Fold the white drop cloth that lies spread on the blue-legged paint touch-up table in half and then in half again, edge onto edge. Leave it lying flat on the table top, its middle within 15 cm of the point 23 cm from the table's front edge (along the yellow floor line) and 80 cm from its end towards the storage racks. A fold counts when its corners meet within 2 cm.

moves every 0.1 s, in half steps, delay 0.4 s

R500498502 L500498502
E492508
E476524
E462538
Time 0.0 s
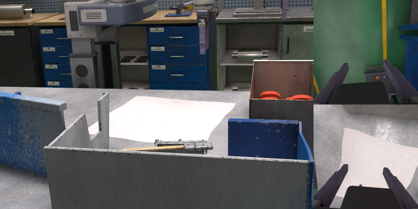C518 R538581633500600500475500403080e526518654 L659580810500600500476500403080e635518816

E463536
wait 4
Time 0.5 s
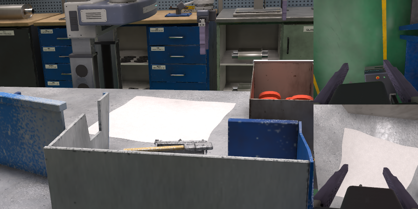C518 R538581633500600500475500403080e526518654 L660580810500600500476500403080e635518816

hold
hold
R498498498500502500500 L495498494500502500500
R496498484498512500500 L476498464498512500500
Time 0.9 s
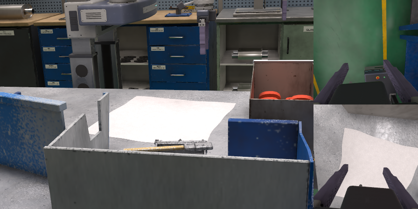C518 R538581633500600500476500403080e526518654 L660580810500600500476500403080e635518816

R493498469494522501500 L457498430496522500500
R492498459494528503500 L443498411494528503500
R492498457494528503500 L443498407494530503500
R494496456494530503500 L443498407492530503500
R492496457492530501500 L443498407492530501500
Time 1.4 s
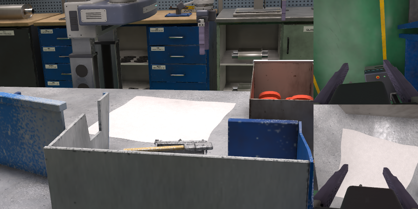C518 R538580631500600499470499404080e525518653 L657580805500600499471499404080e634518814

R492496459492530501500 L443496407492528501500
R492496459492528501500 L443496407492528501500
R492496459494528501500 L445496407492530501500
R492496457494530499500 L443496407494530501500
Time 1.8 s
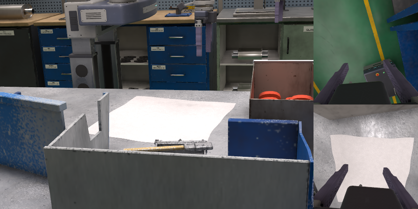C518 R536581622498600496452495413080e526518647 L646580786498600495452495412080e625518800

R492496459492530499500 L443496409494530499500
R494494458492528499500 L443496409492528499500
R492494459492528499500 L443496409492528499500
R492494459492528499500 L445496409492528501500
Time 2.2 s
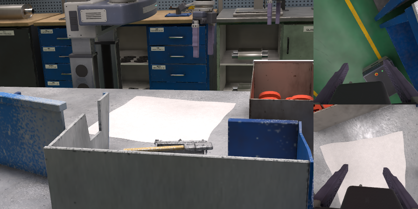C518 R535580613496600492435491424080e526518641 L634580767496600491435491425080e615518786

R492496459492530499500 L444496407492530499500
R494494458492530499500 L445496407492530499500
R494494458492528499500 L443496409492530499500
R494494458492528497500 L443494409490528499500
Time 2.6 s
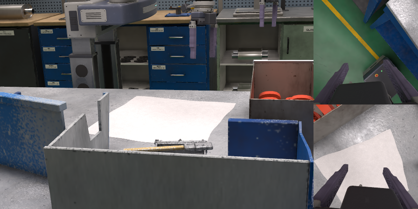C518 R533580604495599487421488440080e526518635 L623580748495599488421489439080e606518772

R492494459492528497500 L443494409490528497500
R492494459492530497500 L443494409492528497500
R492494459492528497500 L445494409492528497500
R492492459492528497500 L445494407492528497500
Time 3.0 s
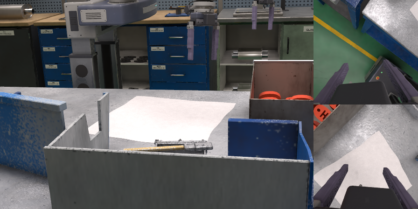C518 R532580595493598483411486458080e526518629 L612580729493598484410487458080e598518757

R492492459492528497500 L443494407490530497500
R494492458491528495500 L443494409490528497500
R494492458489528495500 L443494409489528495500
R492492459489528495500 L443494407491528495500
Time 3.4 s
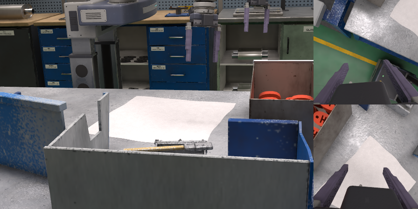C518 R531579586491598480404487477080e526518623 L600579710491598480404487477080e589518743

R492492459491528495500 L445494409491528495500
R492492459491528495500 L445492409491528495500
R494492458491528495500 L443492409489528495500
R492490459489528495500 L443492409489528495500
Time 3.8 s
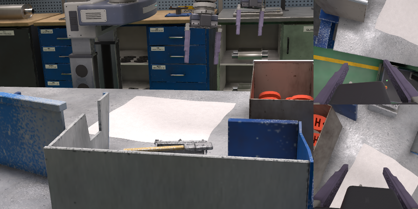C518 R529578577490596475401489498080e526518617 L589578691490596476401489498080e581518728

R492492459489528495500 L445492409489528495500
R492492459489528493500 L445492409489528495500
R494492464491524493500 L450492419491524495500
R495492470491520495500 L457492434491520495500
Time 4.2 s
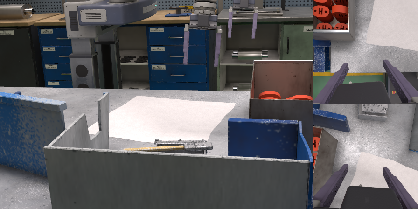C518 R528578568488595472402493518080e526518610 L578578672488595472402493518080e572518712

R498492484 L476494462494512497500
L491496487
R500494502
R500494502500500500500
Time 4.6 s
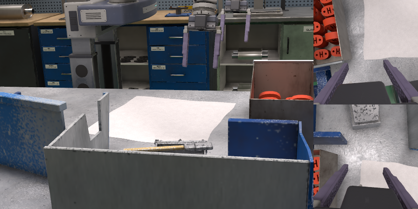C518 R526577560487594469407499536080e525518604 L567577654486594469406498535080e565518698

L500496504500500500500
hold
hold
L500496504
hold
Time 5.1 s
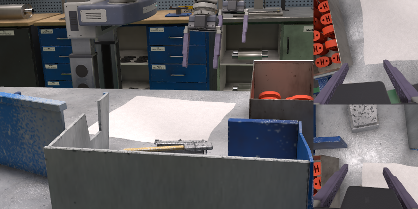C518 R526577558486594467408500539080e526518603 L565577651486594467408500539080e562518694

L500496504
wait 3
R498498502 L500498502
R498506502e500510498 L500506502e500510498
R500518502e500522498 L500518502e500522498
